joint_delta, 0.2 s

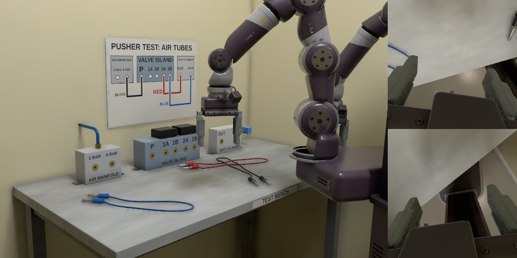R joints -40 10 9 126 0 35 40, 287 2 95, 0 0 -100, 0 -100 0, 94. L joints 72 1 1 132 0 46 -72, 143 439 154, 0 0 -100, 0 -100 0, 94. Torso joints 652. Base. Camera -932 766 393, 96 -23 -18, -23 -97 1

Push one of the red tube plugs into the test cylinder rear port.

R500501500500500499500500 L451516508492513478630460 B500500500
